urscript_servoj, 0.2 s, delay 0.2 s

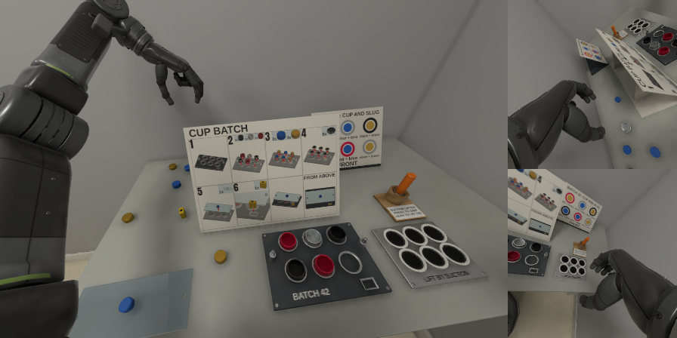R joints 144 78 -73 129 -72 109 -125, 300 -303 303, 0 0 -100, 100 0 0, 60, tips 15 10 124, 21 85 126, 4 85 125, -12 85 122, -27 83 111. L joints 125 42 -84 36 117 -101 -56, 583 380 303, 0 -1 -100, -48 88 -1, 61, tips 15 -9 124, 24 -84 125, 7 -85 125, -10 -41 66, -21 -39 59. Torso joints 189. Base. Camera 156 26 461, 72 25 -65, 29 -96 -5
servoj([2.5198, 1.3531, -1.2657, 2.2509, -1.2491, 1.8945, -2.1854]) # right
rq_move(95) # right
set_thumb([0.015, 0.010, 0.124]) # right
set_index([0.021, 0.085, 0.126]) # right
set_middle([0.004, 0.085, 0.125]) # right
set_ring([-0.012, 0.085, 0.122]) # right
set_little([-0.027, 0.083, 0.111]) # right
servoj([2.1740, 0.7367, -1.4701, 0.6325, 2.0501, -1.7640, -0.9767]) # left
rq_move(94) # left
set_thumb([0.015, -0.009, 0.124]) # left
set_index([0.024, -0.084, 0.125]) # left
set_middle([0.007, -0.085, 0.125]) # left
set_ring([-0.010, -0.041, 0.066]) # left
set_little([-0.021, -0.039, 0.059]) # left
set_torso([0.189])
set_base([0.000, 0.000, 0.0000])

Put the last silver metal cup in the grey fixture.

servoj([2.5152, 1.3572, -1.2689, 2.2555, -1.2519, 1.8897, -2.1864]) # right
set_thumb([0.015, 0.009, 0.124]) # right
set_index([0.021, 0.084, 0.126]) # right
set_little([-0.028, 0.087, 0.109]) # right
servoj([1.9837, 0.9334, -1.4836, 0.9633, 2.0351, -1.4889, -0.8634]) # left
rq_move(93) # left
set_thumb([0.014, -0.009, 0.124]) # left
set_ring([-0.010, -0.041, 0.065]) # left
set_torso([0.191])
set_base([0.000, 0.000, -0.0002])
